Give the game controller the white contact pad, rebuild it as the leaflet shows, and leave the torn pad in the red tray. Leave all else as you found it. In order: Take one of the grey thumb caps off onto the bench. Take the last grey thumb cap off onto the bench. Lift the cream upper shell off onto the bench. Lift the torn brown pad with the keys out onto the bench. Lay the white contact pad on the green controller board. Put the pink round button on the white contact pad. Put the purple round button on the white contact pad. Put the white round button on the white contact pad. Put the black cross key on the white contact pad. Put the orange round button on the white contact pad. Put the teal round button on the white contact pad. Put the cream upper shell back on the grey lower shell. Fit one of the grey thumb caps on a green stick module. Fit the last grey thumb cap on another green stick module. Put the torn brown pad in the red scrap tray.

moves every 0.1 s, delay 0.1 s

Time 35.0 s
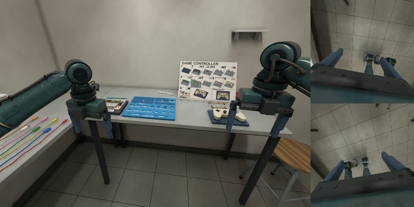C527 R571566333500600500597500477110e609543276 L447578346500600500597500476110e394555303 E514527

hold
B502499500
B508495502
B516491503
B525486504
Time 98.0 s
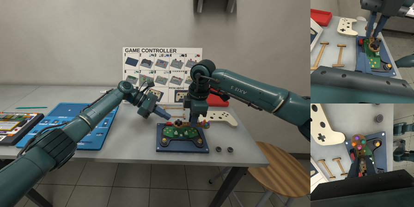C535 R536596349501600500496500400019e591551301 L513596360584550479476501403000e434573304 E500536

R527502496 L471485502
R527501496 L471487502500501501514
R527500497 L470489502500501503506
R527501498 L470492502501501505508
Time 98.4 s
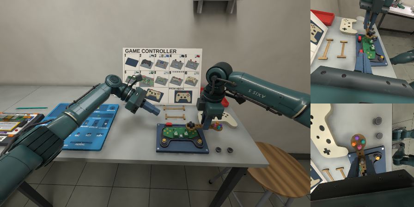C535 R548597347501600500496500400019e600552295 L501590361584551479475501403003e426571304 E500536

R527502498 L470496501503501508500
R528503498 L471497500504501511506
R528503498 L471499500504502513500
R526503498 L472499500504502513505
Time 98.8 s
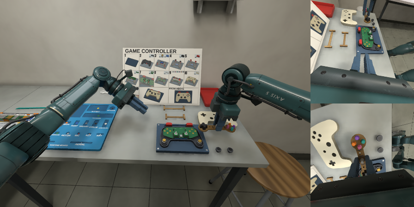C535 R560598346501600499496499400019e607552289 L487589361575563481474502403012e418567304 E500536

R521506497 L472499499504502513500e485486499
R516511497 L471500498504502513505
R513513498 L470499499504501513500
R511513499 L470499500504501513505
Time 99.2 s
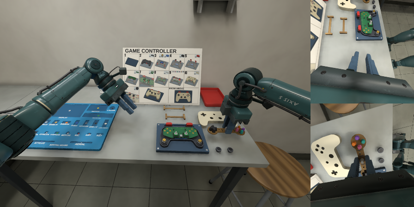C535 R569602345501600499496499400019e612552284 L474588361561578484471503404022e412561303 E500536

R507512499 L470498500503502513500
R502512499 L470498500503502513505
R500513500 L470499501504502513500
R499511500 L469499502505502513505
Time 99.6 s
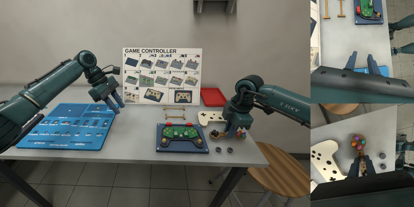C535 R572607345501600499496499400019e613554282 L461587361544589487468502405032e407557302 E500536

R499508500 L469498501504502513500
R499505499 L468496501504501513505e489486497
R500504499 L468496500504501513500
R500503500 L469496500504502513505
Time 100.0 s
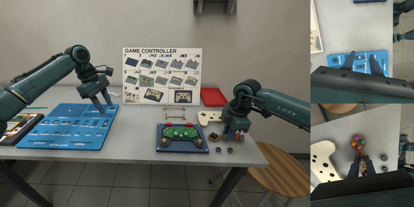C535 R571610344501600499496499400019e613555282 L447586362525596493466502406042e402552301 E500536

R500502500 L469497499504502513500
L469496499504502513503
L474497499503501511500
R500500500 L481498499502501508500
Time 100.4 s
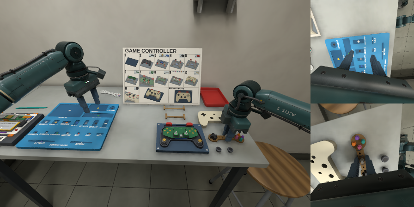C535 R571611344501600499496499400019e613556282 L433584362506600499463501407050e397548298 E500536

L490500500501501505500
L497500500501500502500
hold
hold
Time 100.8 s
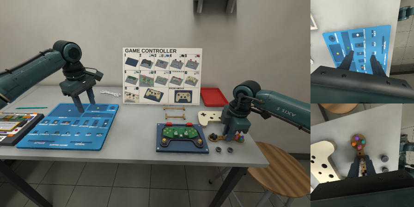C535 R571611344501600499496499400019e613556282 L430584361500600500462500407050e396547297 E500536

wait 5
R500500500500500500515
R500500500500500500511
hold
hold
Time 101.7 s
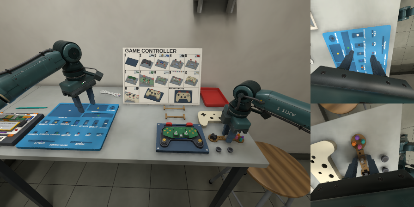C535 R571611344501600499496499400030e613556282 L430584361500600500462500407050e396547297 E500536

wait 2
R500496500 L495502501500498500503
R500493499 L490504501500497500496
R500490499 L485505500500495500500
R499488500500500500505 L483505500500494500496
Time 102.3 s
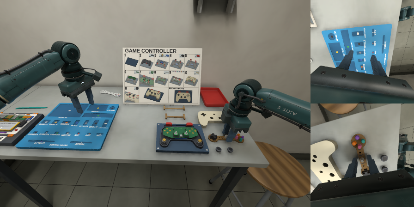C535 R571609344501600500496500400030e613555282 L428585362500600500464500407048e395548296 E500536

R497487500 L481506501500494500500
R494487500500500500504 L479506501500494500500
R488489500 L479505501500494500500
R482491501500500500505 L480505501500494500496
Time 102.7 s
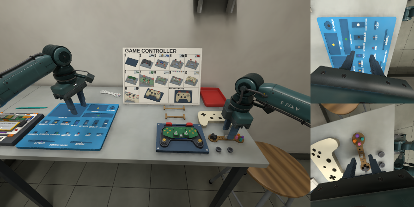C535 R570604344501600500496500400037e613553283 L419588362500600500473500404044e392549294 E500536

R480491502 L483505500500495500500
R481490502500500500503 L487504500500496500500
R484492501 L493502500
R488495499 L498500500500499500500
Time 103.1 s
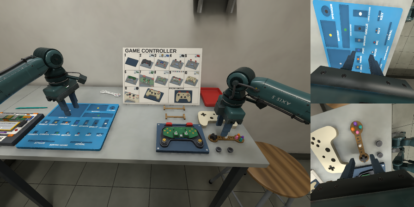C535 R562600345501600500496500400045e609552287 L412590362500600500481500402040e390549292 E500536

R493498499
R498499500
hold
hold
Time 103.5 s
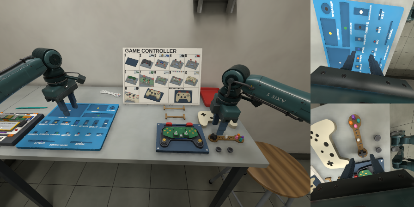C535 R558598345501600500496500400045e607552289 L411590362500600500482500402040e389549292 E500536

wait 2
R500500499 B501501499
R499500498 B503502498
R499501497500499500500 B504502497
R500501496 L500501500 B505502497
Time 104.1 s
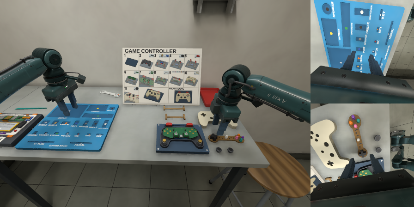C535 R558598344501600500496500400045e608552288 L412590363500600500481500402040e389549293 E500536

R500500495 B506503497
R499500495500499500500 B507504496
R499500495 B507504495
R500500494500499500500 B508504494
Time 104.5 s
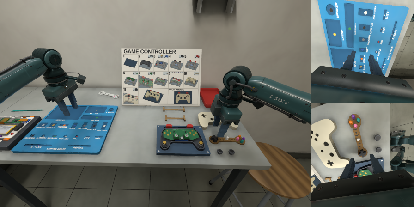C536 R556602346501600500498500400045e607556292 L409593367500600500482500402040e387553296 E500536

R500500492500499501500 B510504494
R499500492500498501500 B511505493
R499500492499498500500 B511506493
R499500491 B512506492
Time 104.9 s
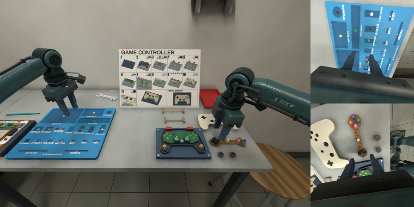C536 R561600339500600500499500400045e613554285 L414591362500600500481500402040e392551291 E500536

R500500490500499500500 B513506492
R500500490500498500500 B513506491
R499500490500498500500 B513506491
R499500490500498500500 B514507491
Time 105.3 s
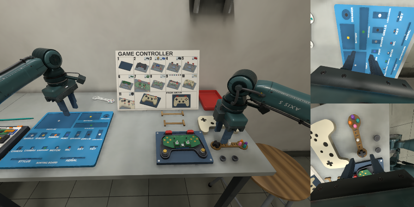C535 R562601338500600500504500400045e618556288 L416593363500600500483500401040e395553291 E500536

R500500490500498500500 B515507491
R500500490500498500500 B515507491
R500500489500498500500 B515507491
R500500488 B515508490
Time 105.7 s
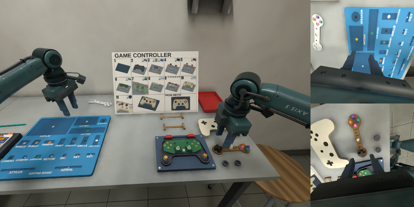C535 R560597329500600500506500400045e617552281 L414589362500600500482500402040e392549292 E500536

R500500489500498500500 B515508490
R500500489 B515507490
R500500489499498500500 B515507491
R500500489499498500500 B514507491
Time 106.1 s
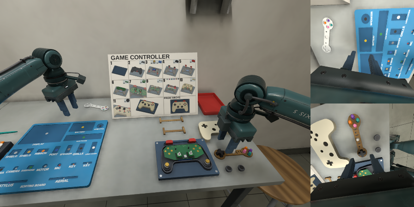C536 R557598328500600500508500400045e616553282 L410590364500600500482500402040e389550293 E500536

R500500489500498500500 B514507491
R501500489500498500500 B514507491
R501500490 B514507491
R500500491500498500500 B513506491
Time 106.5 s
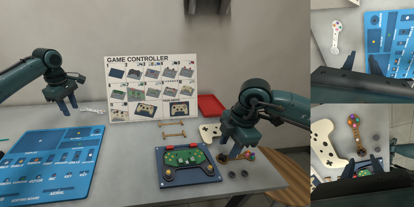C535 R559600318500600500512500401045e620554275 L413592359500600500483500402040e391551287 E500536

R501500491 B512506492
R501500491500499500500 B512506492
R500500492500498500500 B511505493
R500501493 B510505494
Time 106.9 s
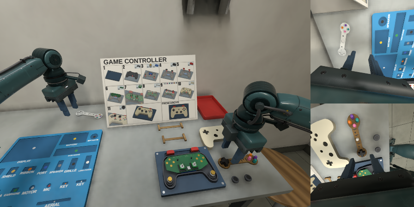C534 R558597319500600500512500401045e620551276 L412588366500600500481500402040e390548295 E500536

R501500493499499500500 B510505494
R501500493 B509504494
R501500494500499500500 B508503495
R501500495 B506503496
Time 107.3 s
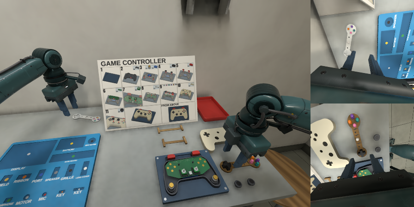C535 R562598314500600499515499401045e624551273 L415589363500600500482500402040e393549292 E500536

R500500496500499500500 B506503496
R500500496 B505503497
L500500500 B504502498
R500500498 B502501498
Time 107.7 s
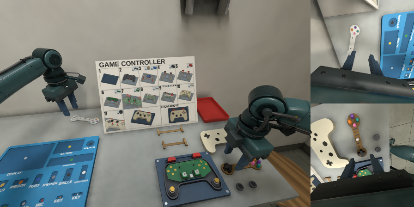C535 R558599313500600500517500401045e622553273 L411591362500600500482500402040e390550292 E500536

hold
hold
hold
hold
L502505504500500500503
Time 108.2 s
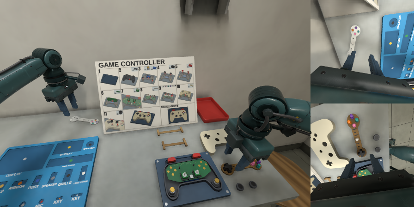C535 R558599312500600500517500401045e622553273 L411591362500600500482500402040e390550292 E500536

L503510509500500500496
L504515513
L504518514500501500494
L504520514
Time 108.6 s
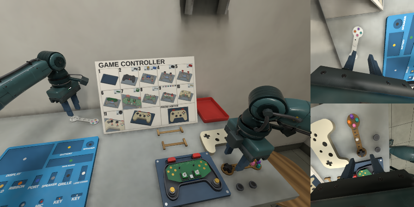C535 R558599312500600500517500401045e622553273 L412595366501600500482500402036e393552294 E500536

L505519514
L504516510
L501513505
L500511503
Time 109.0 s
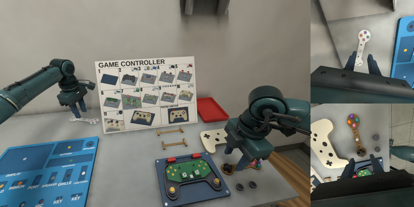C535 R558599312500600500517500401045e622553273 L414603371500600500482500402033e399554298 E500536

L500510503501500500503
L500509503
L500508502500500500497
L501505501
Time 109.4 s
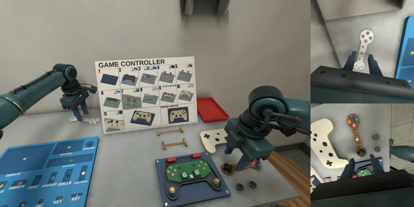C535 R558599312500600500517500401045e622553273 L414607372500600500482501402036e400556299 E500536

hold
hold
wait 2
L500501500
L500502500500500500503
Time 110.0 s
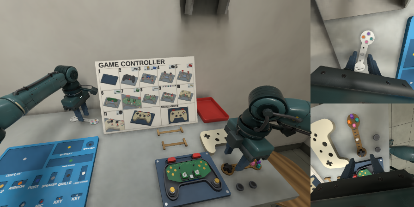C535 R558599312500600500517500401045e622553273 L414609373500600500482500402031e401556299 E500536

L499503499
L499503499500500500494
L500504500
L500505500
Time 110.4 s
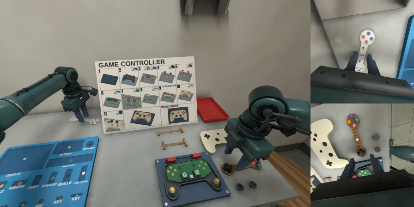C535 R558599312500600500517500401045e622553273 L414610372500600500482500402028e401557299 E500536

L500504500
L499503500
hold
hold
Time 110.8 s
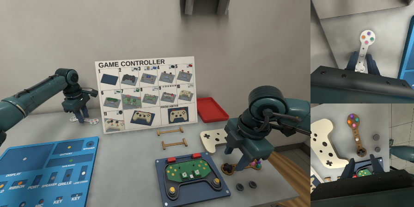C535 R558599312500600500517500401045e622553273 L414612372500600500482500402028e401558299 E500536

hold
L500500500500500500496
hold
L500500500500500500496
hold
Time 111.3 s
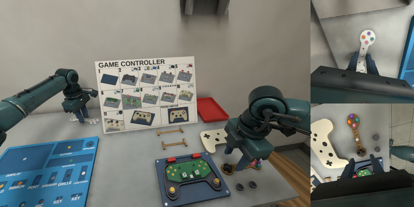C535 R558599312500600500517500401045e622553273 L414612372500600500482500402020e401558299 E500536

L500500500500500500496
hold
L500500500500500500496
L500500500500500500505
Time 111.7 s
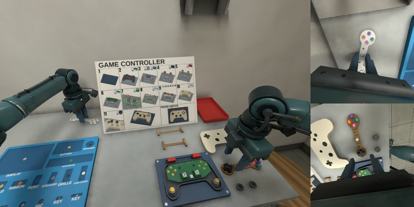C535 R558599312500600500517500401045e622553273 L414611372500600500482500402015e401558299 E500536

L500501500500500500505
L500500500500500500505
L500500500500500500505
hold
